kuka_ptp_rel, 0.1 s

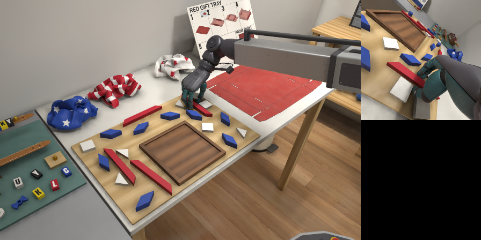R joints -14 77 298 40 -78 -96, 744 301 824, -1 3 -100, -20 98 3, 31, tips 15 24 122, 24 70 123, 6 71 123, -9 31 78, -18 32 70. Torso joints 701. Base. Camera -9 816 1492, 66 -40 -64, -49 -87 4

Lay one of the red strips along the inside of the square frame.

GRIP(23.7)
SET_thumb({thumb_x -0.2, thumb_y 1.5, thumb_z 0.0})
SET_index({index_x 0.0, index_y -1.5, index_z 0.0})
SET_middle({middle_x 0.0, middle_y -1.5, middle_z 0.0})
